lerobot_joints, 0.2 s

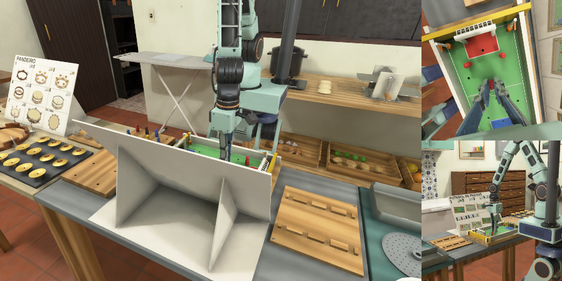R joints 4 28 16 130 -17 24 -64, 389 67 871, 0 1 -100, 100 -1 0, 13. Torso joints 380. Base. Camera 960 274 1296, -79 -36 -50, -42 91 1
{"j1.pos": 4.1, "j2.pos": 28.1, "j3.pos": 15.9, "j4.pos": 129.5, "j5.pos": -17.0, "j6.pos": 24.1, "j7.pos": -63.9, "grip.pos": 9, "t1.pos": 379.8, "forward.pos": 0.0, "left.pos": 0.0, "turn_left.pos": 0.0}

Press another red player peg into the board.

{"j1.pos": 3.7, "j2.pos": 28.6, "j3.pos": 15.4, "j4.pos": 129.5, "j5.pos": -17.4, "j6.pos": 23.7, "j7.pos": -63.5, "grip.pos": 5, "t1.pos": 379.6, "forward.pos": -0.1, "left.pos": 0.2, "turn_left.pos": 0.0}
